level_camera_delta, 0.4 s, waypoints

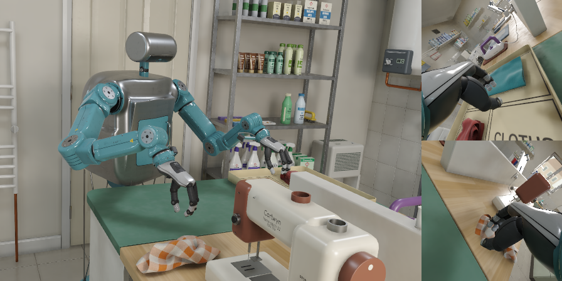R -43 463 1186, 6 100 -5, 76 -8 -64, 31, tips 15 23 125, 21 70 125, 4 70 125. L 294 461 1649, 20 97 -15, -76 25 60, 30, tips 15 -24 124, 21 -69 125, 4 -70 125. Base. Camera 1417, 2 21 98, 100 -7 0

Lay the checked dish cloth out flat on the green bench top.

R544531475506481508499t500500500i500500500m499500500 L500500500500500500501t500500500i500500500m500500500 B500500500
